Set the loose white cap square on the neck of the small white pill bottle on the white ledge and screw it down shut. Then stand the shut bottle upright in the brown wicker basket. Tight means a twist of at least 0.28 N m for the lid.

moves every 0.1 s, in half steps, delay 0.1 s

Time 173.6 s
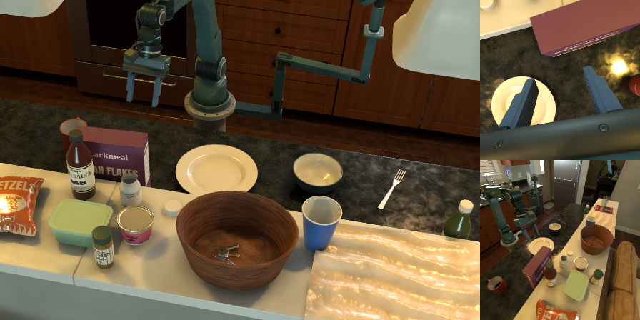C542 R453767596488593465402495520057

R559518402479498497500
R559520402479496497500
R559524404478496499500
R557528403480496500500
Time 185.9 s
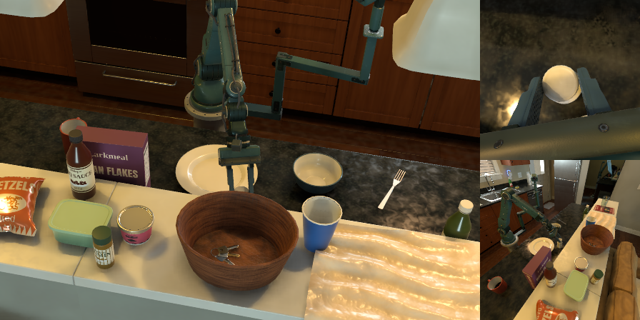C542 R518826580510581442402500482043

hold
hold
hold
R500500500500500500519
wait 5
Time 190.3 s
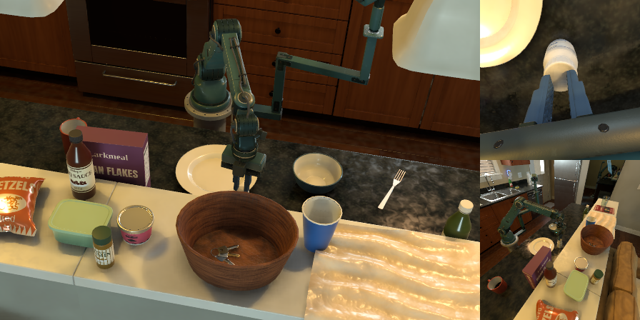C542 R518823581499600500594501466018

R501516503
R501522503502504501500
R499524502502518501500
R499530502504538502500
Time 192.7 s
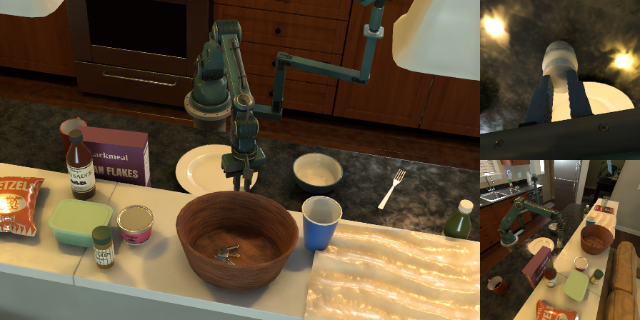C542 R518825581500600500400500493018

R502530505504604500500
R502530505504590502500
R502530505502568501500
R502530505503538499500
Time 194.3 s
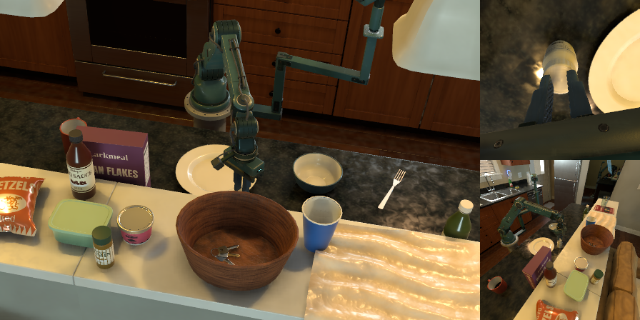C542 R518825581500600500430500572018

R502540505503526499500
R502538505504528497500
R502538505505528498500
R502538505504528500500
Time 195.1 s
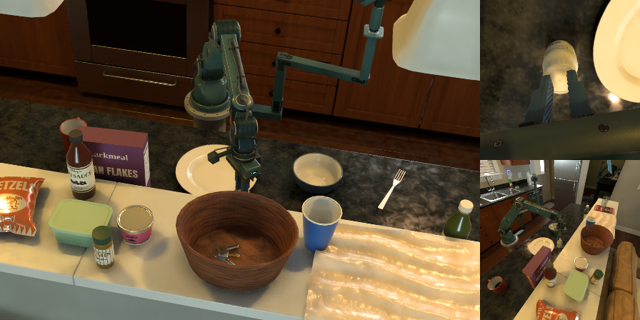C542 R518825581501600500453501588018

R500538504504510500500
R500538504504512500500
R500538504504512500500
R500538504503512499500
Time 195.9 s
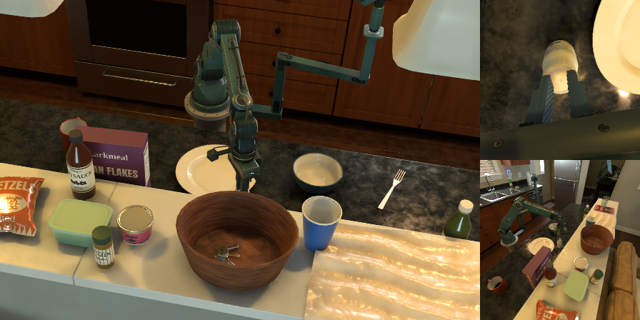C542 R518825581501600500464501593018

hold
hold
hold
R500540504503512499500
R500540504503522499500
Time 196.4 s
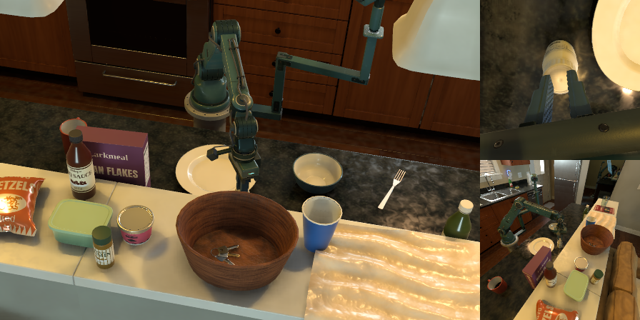C542 R518825581501600500466501594018

R500540504504530500500
R499542506504530500500
R499542506504530500500
R499542506504528500500
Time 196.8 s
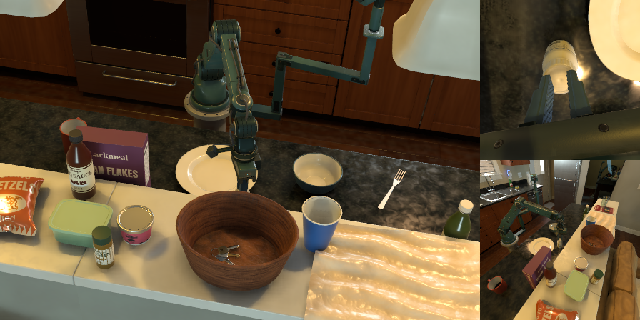C542 R518825581501600499483501599018

R500542504504520500500
hold
hold
R500526504503504499500
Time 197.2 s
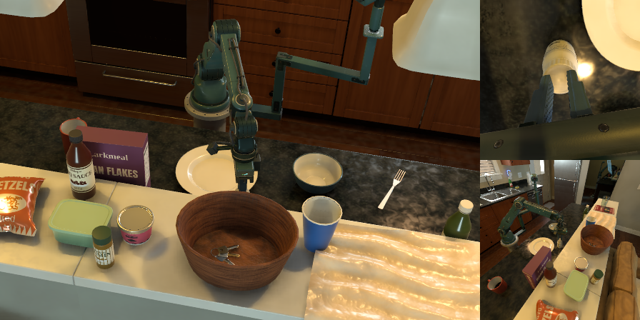C542 R518825581501600499493501600018

R500512504
R499500502500502500500
R499488502
R500486500
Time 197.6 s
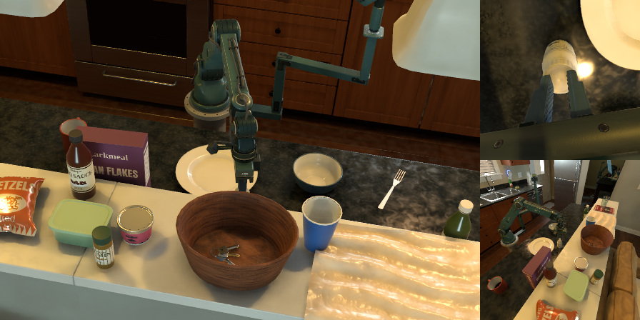C542 R518825581501600499494501600018

hold
hold
hold
R500500500500500500540
R500500500500500500540
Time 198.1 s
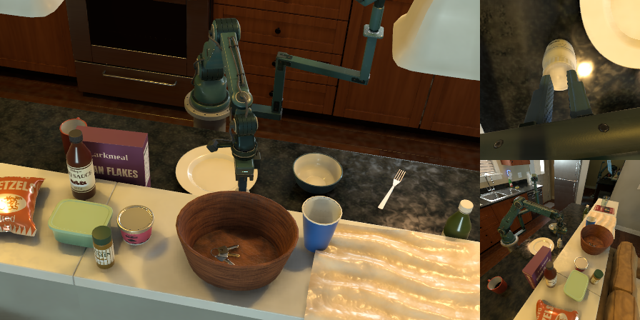C542 R518823581501600499494501600018

R500500500500500500540
R500500500500500500529
hold
hold
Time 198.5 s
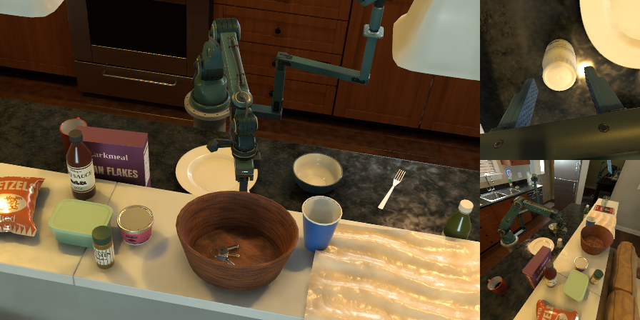C542 R518823581501600499494501600058

R500500500500496500500
R500500500502490501500
R500502500501474503500
R500504500501456503500
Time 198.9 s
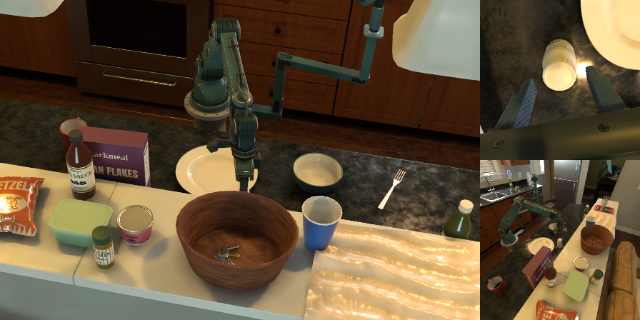C542 R518823581501600500490500599062

R499506502497444505500
R499506502493444514500
R500504500490444522500
R499504497482442529500
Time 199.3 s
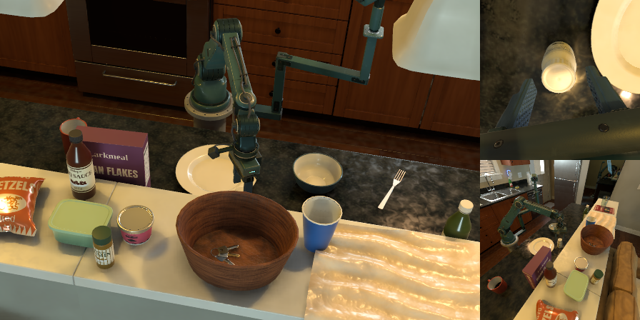C542 R518824581495600497455501589062

R497506496469436538500
R499506497458430542500
R499504497454434540500
R499502497453440533500
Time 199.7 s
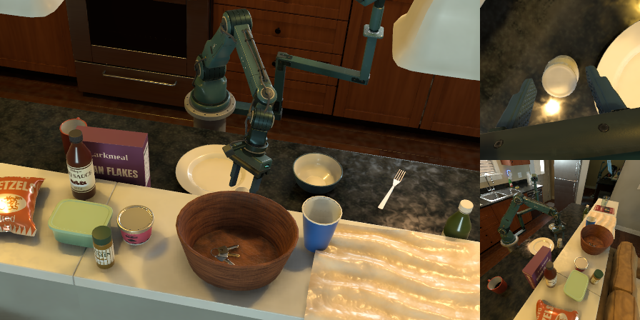C542 R518825581478593470421501562062

R499502497452446526500
R500502496454448518500
R502502496456450513500
R504502497458452509500
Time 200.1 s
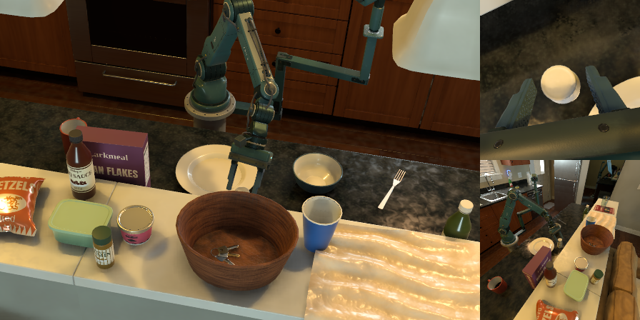C542 R517826580481574435404501528062

R504502497460450505500
R505502498462446502500
R503500499470452499500
R502500501479466497500
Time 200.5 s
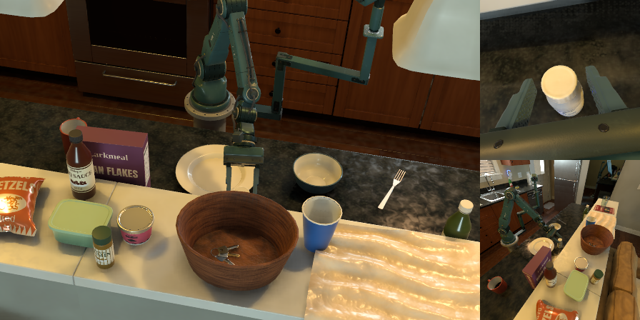C542 R518827580506554416400500493062

R501498498488480497500
hold
hold
hold
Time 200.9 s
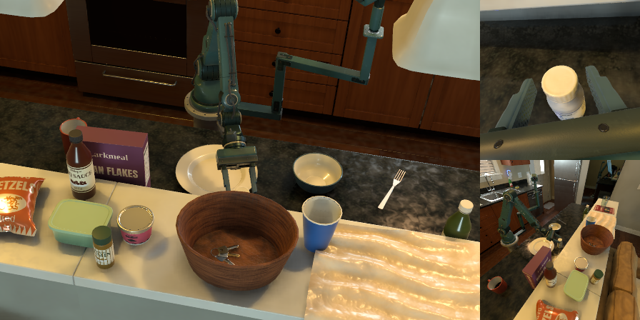C542 R518827580517547414402501481062

R500500500500500500460
R500500500500500500460
R500500500500500500460
R500500500500500500460
R500500500500500500460
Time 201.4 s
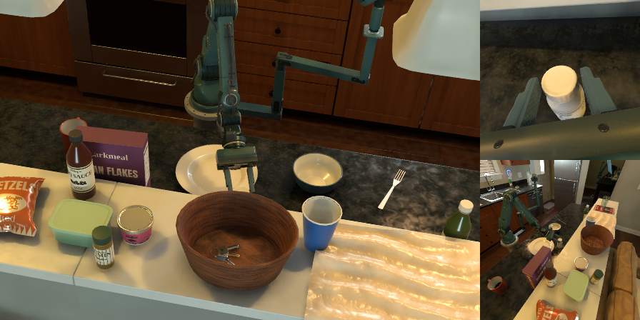C542 R518827580517547414402501481042

R500500500500500500490
R500500500500500500490
R501488498500500500490
R504466495
R510434489
R513406486
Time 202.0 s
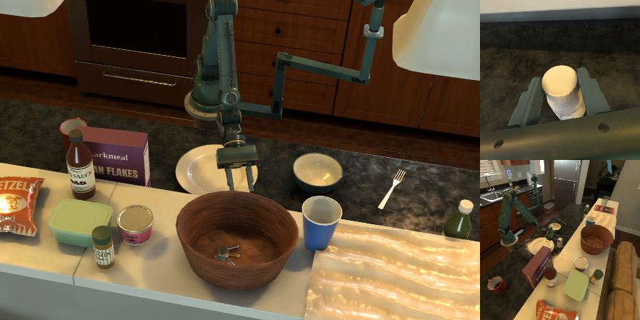C542 R519823579517547414402501481042

R517388483
R517380482
R516382475
R513384468497500501500
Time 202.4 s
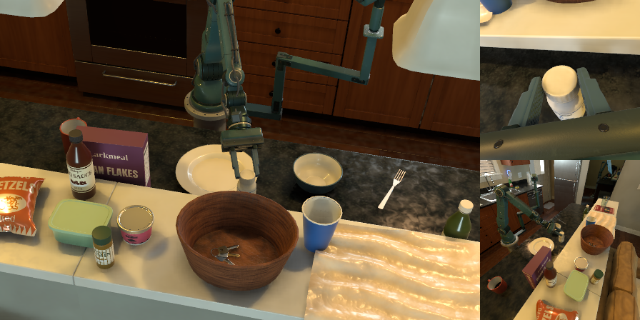C542 R522801576517548414402501481042

R509386458496500500500
R507390448494502499500
R502396435494502499500
R499402427492502498500
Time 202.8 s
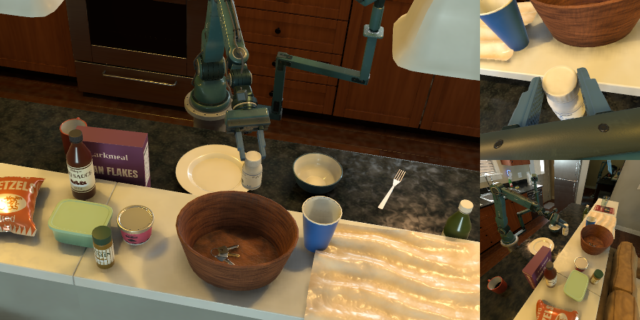C542 R524779567516545412402500482042

R497408421492500498500
R497410417492500498500
R499420409491500500500
R504432402489500499500
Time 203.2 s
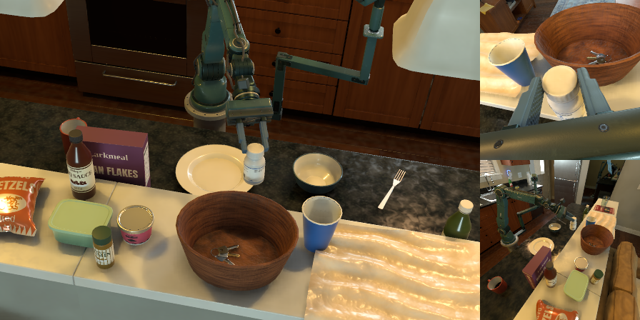C542 R523761552516542411402500482042

R508452398487500499500
R512470395486502496500
R515490399488502497500
R516504410490500498500
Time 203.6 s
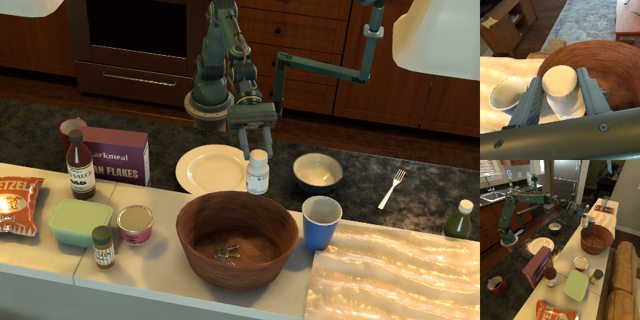C542 R525753531516535408402500483042

R516512419
R512536433500500500500
R510566445506500501500
R508586460512500503500
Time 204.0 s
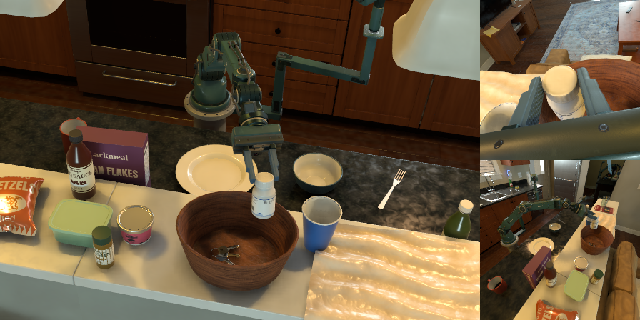C542 R528758516517534407402500482042

R506592469516500503500
R505586476516500503500
R502578481514500502500
R501558487508500502500
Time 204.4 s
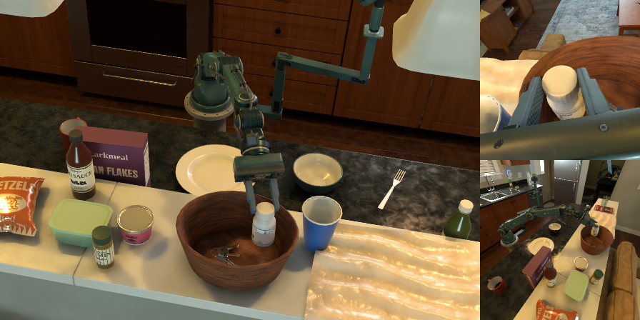C542 R529775510516543411402500482042

R501542494506500501500
R501528498
R500524500
R499514502502500501500
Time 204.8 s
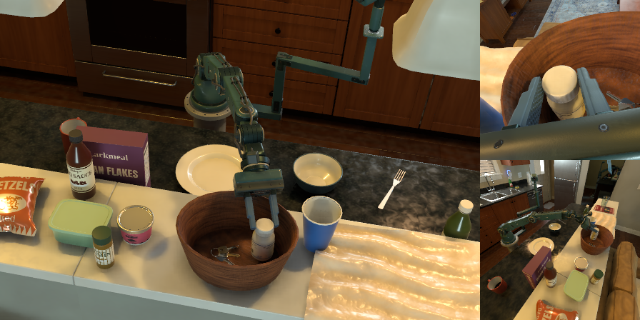C542 R529784509516547413402500482042

hold
R500502500
hold
hold
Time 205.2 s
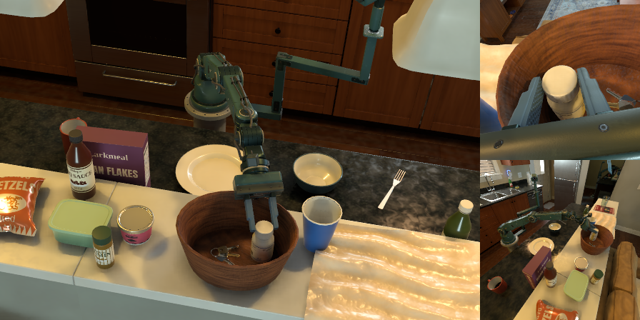C542 R529785509515547413402500482042

R500502500500500500514
R500502500500500500511
hold
hold
hold
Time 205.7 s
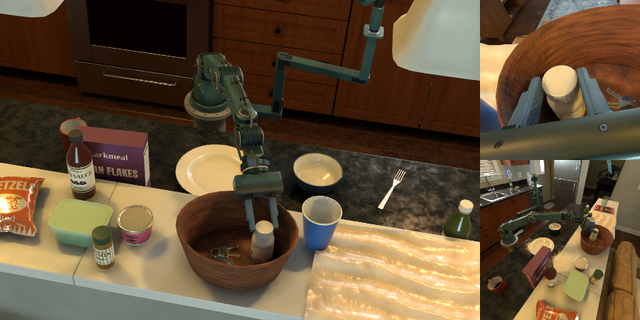C542 R529785509515547413402500482054

hold
R499492502498500499500
R499476506496500498500
R499456513494500499500
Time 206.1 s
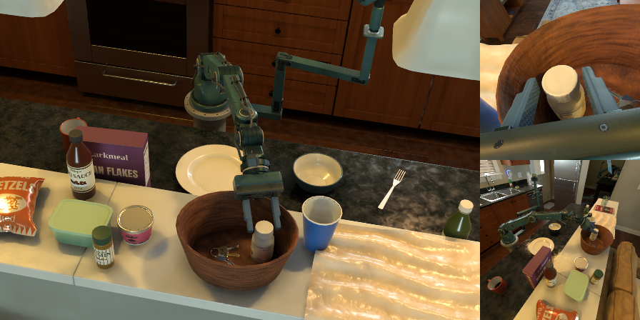C542 R529782510516546412402500482053

R496438522494500499500
R493432539
R489432561
R486440577502500501500
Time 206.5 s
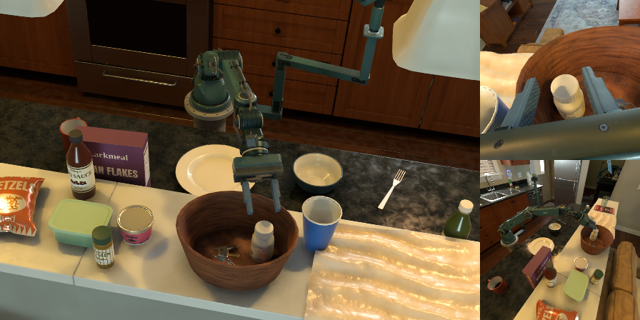C542 R527771517516544411402500482053

R486446582504500500500
R487454575506500501500
R488464558
R492476540504500502500
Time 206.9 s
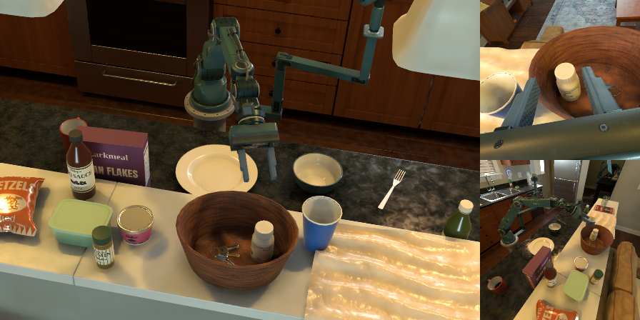C542 R525761531516546413402500482053

R496490518
hold
R500500500
hold
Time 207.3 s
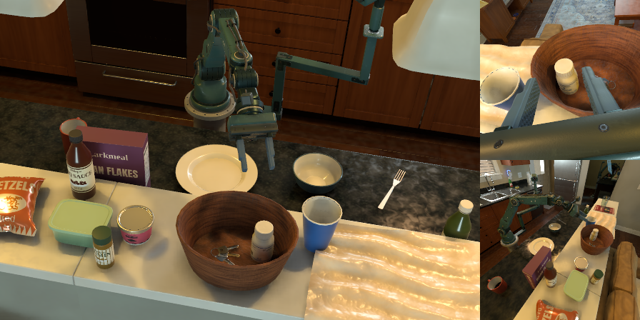C542 R524760534515547413402500482053

hold
hold
hold
hold
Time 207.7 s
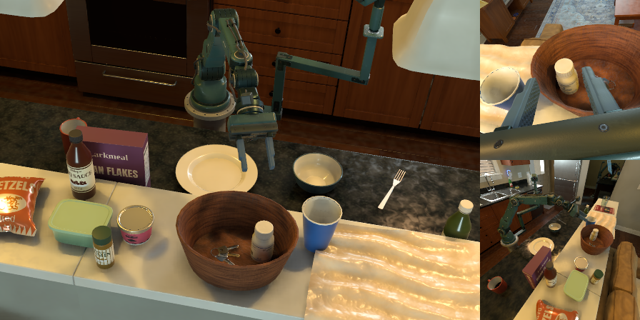C542 R524760534515547413402500482053

hold
hold
hold
hold
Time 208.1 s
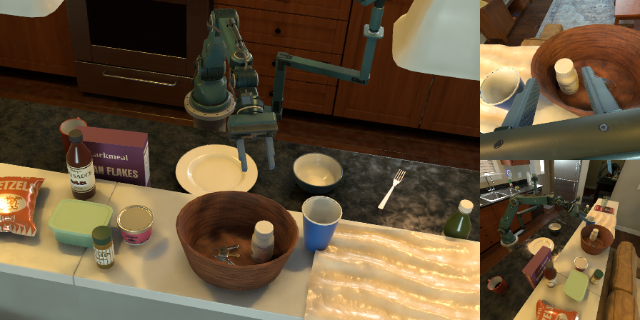C542 R524760534515547413402500482053

done
